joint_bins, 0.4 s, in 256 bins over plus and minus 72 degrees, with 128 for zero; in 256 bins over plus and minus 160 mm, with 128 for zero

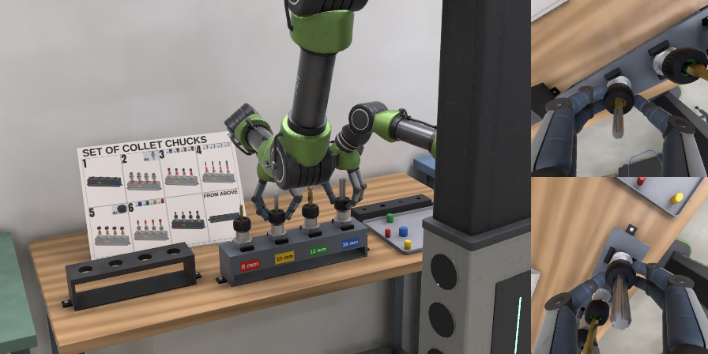R joints -16 -7 104 7 -58 170, 472 -99 970, 0 1 -100, -91 -41 0, 33, tips 0 -25 145, 12 25 146, -12 25 146. L joints -11 14 80 36 -113 67, 496 78 969, 0 0 -100, -68 -73 0, 33, tips 0 26 145, 12 -24 146, -12 -24 146. Torso joints 821. Base. Camera -957 954 1690, 81 -47 -35, -51 -86 -3

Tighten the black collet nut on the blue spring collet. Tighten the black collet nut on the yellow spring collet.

129 128 128 131 127 123 62 128 118 131 128 135 130 128 136 130 128 128 128 129 129 130 62 128 138 131 128 120 130 128 120 130 128 128 128 128
